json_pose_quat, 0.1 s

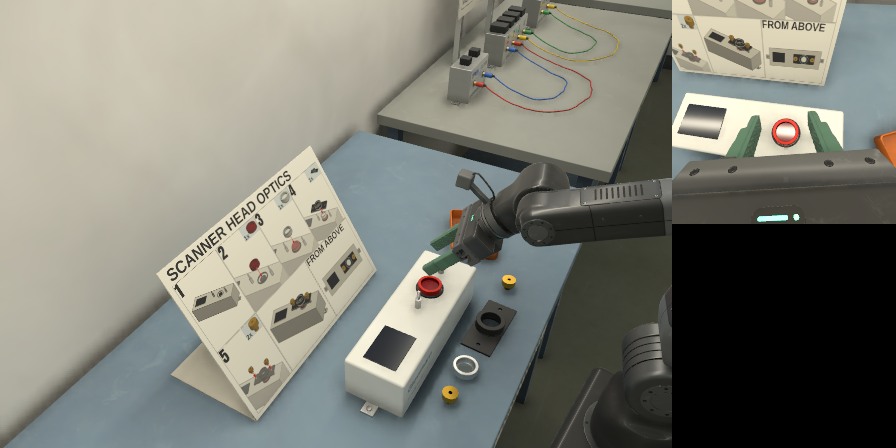R 447 69 967, 64 22 -73, 33 -94 0, 58. Base. Camera 78 791 1666, 50 -61 -62, -79 -62 -3
{"arm": {"position": [0.447, 0.069, 0.967], "rotation": [0.060, -0.917, -0.158, -0.360], "gripper": 0.058}, "base": [0.000, 0.000, 0.000]}

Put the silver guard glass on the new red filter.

{"arm": {"position": [0.448, 0.069, 0.966]}, "base": [-0.002, 0.000, 0.000]}
